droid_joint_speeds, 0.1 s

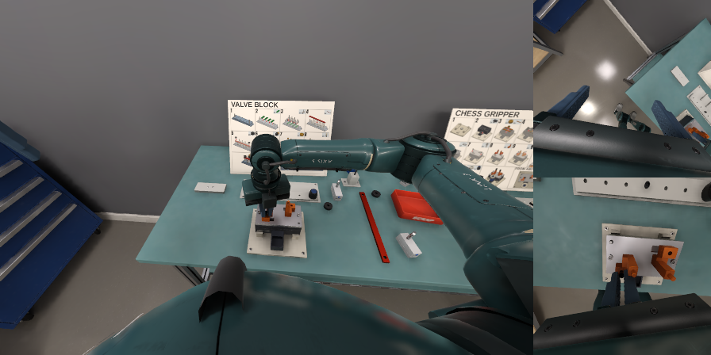R joints 76 28 -86 108 -102 91 -103, 396 -64 967, 0 0 -100, 5 -100 0, 8. L joints -3 119 17 111 -69 81 -133, 403 400 1210, 24 8 -97, 34 -94 0, 110. Torso joints 465. Base. Head -10 45. Camera 109 -14 1396, 70 -12 -71, -17 -98 0

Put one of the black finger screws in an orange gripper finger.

[-0.03, -0.02, 0.04, -0.01, -0.02, 0.03, 0.55, 1.00, 0.00, 0.00, 0.00, 0.00, 0.00, 0.00, 0.00, 0.00, 0.000, 0.000, 0.000, 0.00, 0.00, 0.00]
